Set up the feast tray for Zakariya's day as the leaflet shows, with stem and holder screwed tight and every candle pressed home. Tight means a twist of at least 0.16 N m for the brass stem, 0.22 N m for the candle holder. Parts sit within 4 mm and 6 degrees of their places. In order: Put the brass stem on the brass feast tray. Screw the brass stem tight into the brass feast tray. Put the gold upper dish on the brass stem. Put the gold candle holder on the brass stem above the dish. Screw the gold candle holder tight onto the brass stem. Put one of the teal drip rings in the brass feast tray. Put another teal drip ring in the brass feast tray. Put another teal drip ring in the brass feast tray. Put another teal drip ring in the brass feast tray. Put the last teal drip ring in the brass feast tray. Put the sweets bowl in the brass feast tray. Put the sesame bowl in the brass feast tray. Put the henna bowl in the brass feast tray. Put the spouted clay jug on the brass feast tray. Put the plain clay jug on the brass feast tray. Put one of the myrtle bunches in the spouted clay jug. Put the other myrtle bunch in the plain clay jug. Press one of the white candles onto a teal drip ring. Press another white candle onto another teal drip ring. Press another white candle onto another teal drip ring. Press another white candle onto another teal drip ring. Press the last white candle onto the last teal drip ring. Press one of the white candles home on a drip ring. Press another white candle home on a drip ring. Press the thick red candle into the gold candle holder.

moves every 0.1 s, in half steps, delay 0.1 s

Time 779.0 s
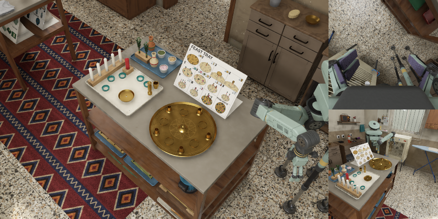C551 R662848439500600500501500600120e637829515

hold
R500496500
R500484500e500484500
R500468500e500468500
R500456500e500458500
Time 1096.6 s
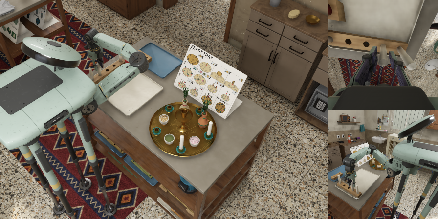C551 R405866633500600500443500418031e476806578

hold
hold
R500500500500500500479
hold
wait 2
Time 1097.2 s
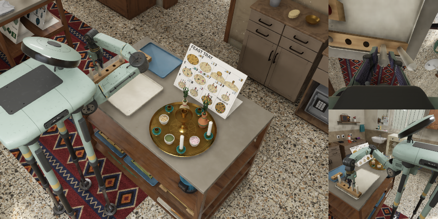C551 R405866633500600500443500418025e477806578

hold
hold
R500496500
R500480500
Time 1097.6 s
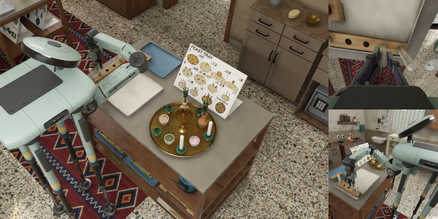C551 R405866633500600500443500418018e477806578

R500458500
R500436500
R504424498
R518430495
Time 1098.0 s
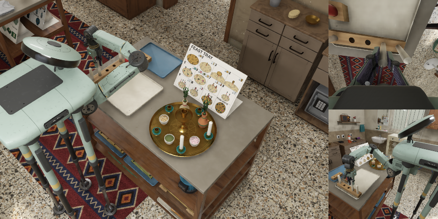C551 R405858633500600500443500418018e476803577

R537442491
R566454481
R588464473498502500500
R601470470
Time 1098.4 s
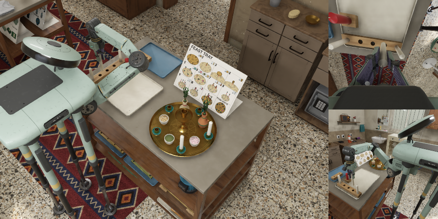C551 R413845631500600501443500418018e478799570

R601474470
R605478468500502500500
R605480466
R605482466
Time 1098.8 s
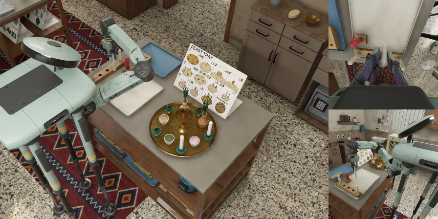C551 R435839624499600500442500419018e486802553

R605482466498502498500e508492424
R601484466e502484426
R601484464e501494434
R603486464500502498500e495486431
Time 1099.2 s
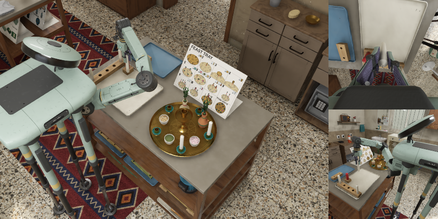C551 R457835617499600500441499420018e488802537

R603486462e493486437
R601484462e496498450
R604486460
R602486460500502500500e493494461
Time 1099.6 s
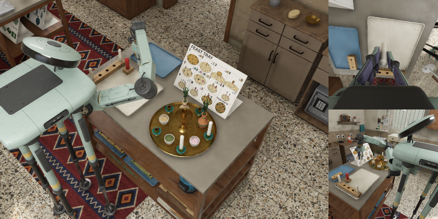C551 R479832609500600500440500420018e488801524

R602486458e487480463
R600486458500502498500e490486471
R600488458
R602488456500502498500
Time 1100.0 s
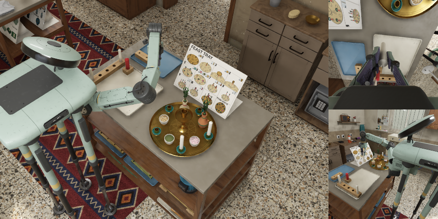C551 R500829600499600500439500421018e486800516

R600488454498504498500
R596488454
R596488452
R599490448500502498500
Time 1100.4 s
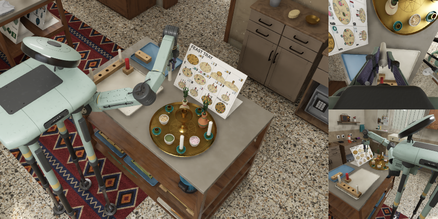C551 R522826589499600500438499422018e486801515

R597492448
R593496447500502498500
R593502443498504498500
R589510439
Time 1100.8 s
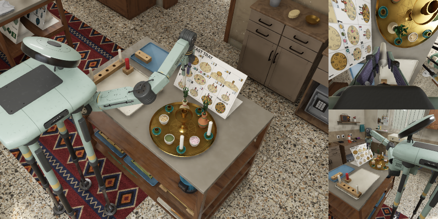C551 R543824578498600501437499423018e487801518

R583522438498502496500
R571546442
R554570450500502498500
R535588465500502498500
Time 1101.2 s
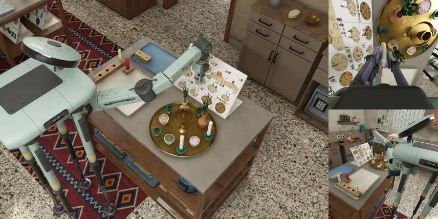C551 R560829564499600500435499424018e488803522

R518594479
R505584492
R500568498
R500544500
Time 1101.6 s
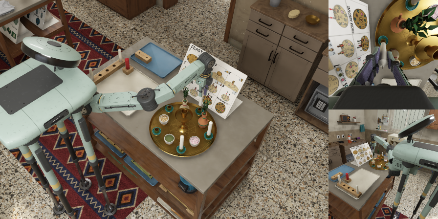C551 R565849559500600500434500425018e490812515

R500526500
R500512500
hold
R500502500
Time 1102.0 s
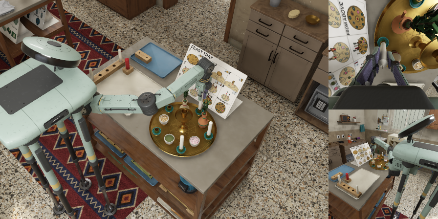C551 R565855559500600500434500425018e491816512

hold
hold
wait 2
R500502502
R500506502
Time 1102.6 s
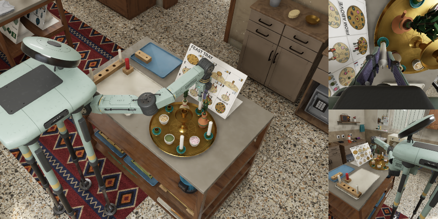C551 R565856559500600500434500425018e491816512

R500510500
R500510500
R500510500
R500512500
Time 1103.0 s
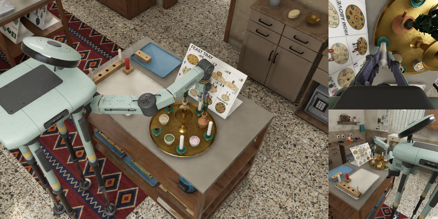C551 R565858559500600500434500425018e491817512

R500512500
R500510500
R500510500
R500510500
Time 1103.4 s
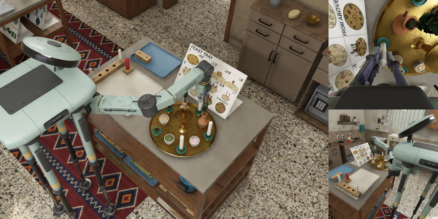C551 R565860559500600500434500425018e491818511

R500512500
R500512500
R500512500
R500512500
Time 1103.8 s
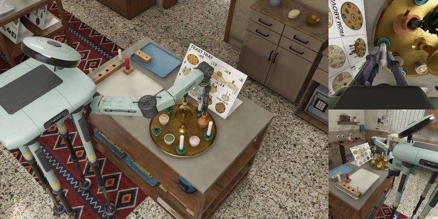C551 R565863559500600500434500425018e491819511

R500512500
R500518502
R502500500
hold
hold
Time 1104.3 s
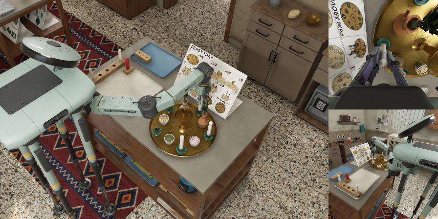C551 R565863559500600500434500425018e491820510

R500500502
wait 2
R500496502
hold
R500494500
hold
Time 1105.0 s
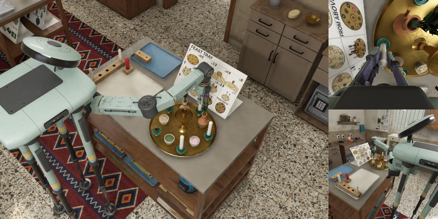C551 R565863559500600500434500425018e491820510

hold
R500500500
hold
R500502500
hold
R500502500500500500515
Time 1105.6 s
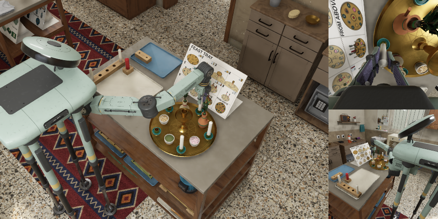C551 R565863559500600500434500425018e491820511

R500502500500500500513
hold
hold
hold
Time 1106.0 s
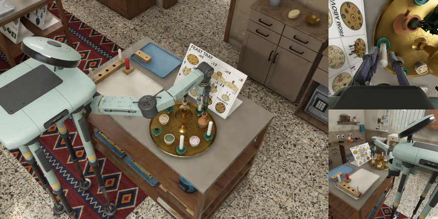C551 R565863559500600500434500425031e491820511

R500482500
R500460500
R500432502
R500408502
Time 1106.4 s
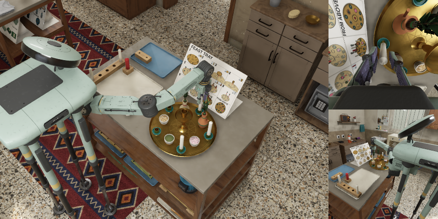C551 R565859559500600500434500425031e491818511

R494396505
R483392513500498500500
R466406527500496500500
R450418544500494500500
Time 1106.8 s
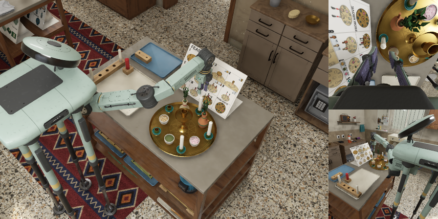C551 R563838560500600501435500424031e489807518

R435438555498494500500
R425456564498492500500
R418472568500492500500
R414482569502490502500
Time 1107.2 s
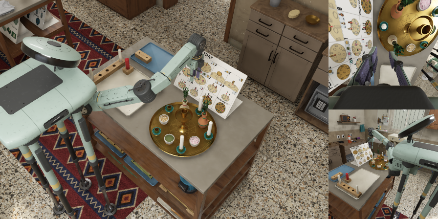C551 R550824572501600500439500421031e487799519

R416490569500490502500
R414494573500490502500
R414500573502492502500
R414504573502492502500
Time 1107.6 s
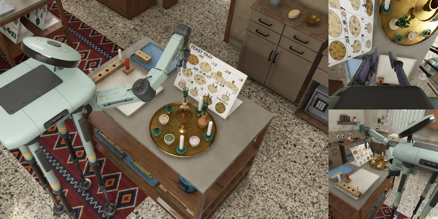C551 R532821587501600500444500417031e486797519

R416506571500490502500
R414508573500490502500
R414510571502492502500
R416510569502492502500
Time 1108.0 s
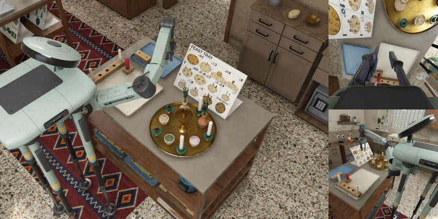C551 R513822602501600499450500413031e486797525

R416512569500490502500
R416514571500490502500
R416514573500490500500
R414514571502490500500
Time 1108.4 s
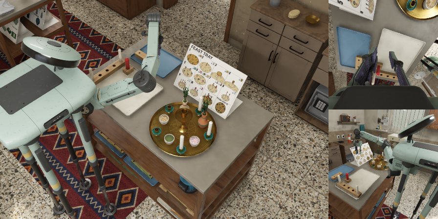C551 R495824618500600500456500410031e486796534

R416514569502492500500
R416516571502492502500
R416516569500490502500
R416518569500490500500
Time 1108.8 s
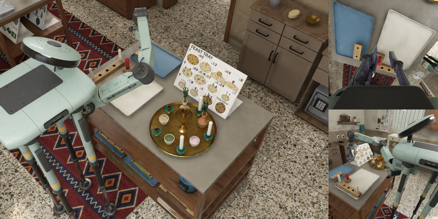C551 R477827633500600500462500407031e484796548

R416518571502492500500
R418520570502492500500
R416524569502490500500
R418528570500490500500
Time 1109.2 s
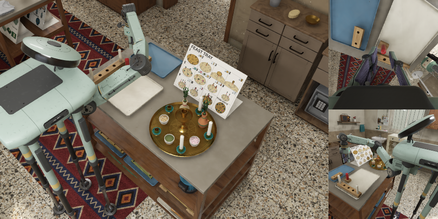C551 R459831648500600500469500405031e479796564

R420532566500492500500
R425538562502494500500
R442544547502496500500
R463548531
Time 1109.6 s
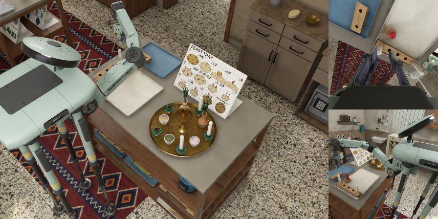C551 R442838663501600499475500403031e471798580

R483542517
R494532505
R498518500
hold
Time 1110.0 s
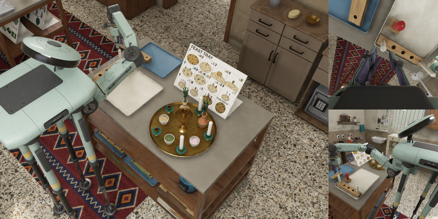C551 R436847667501600500475500403031e470802585

hold
hold
hold
R502514500
R502532500
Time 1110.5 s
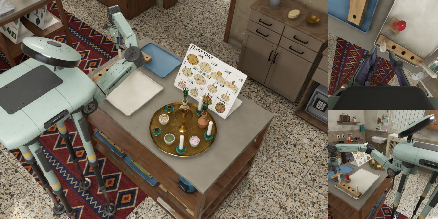C551 R436848667500600500475500403031e470803585

R502552500
R502562500
R500560498
R500548500
